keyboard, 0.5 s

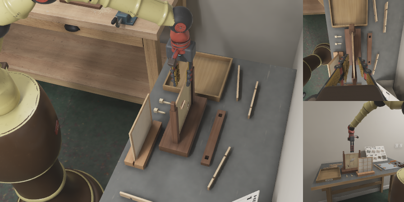R 17 1071 981, 0 100 0, 94 0 -35, 30. Camera 1355, -7 77 64, 100 9 0

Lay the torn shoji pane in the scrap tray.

> f36 s1 x12
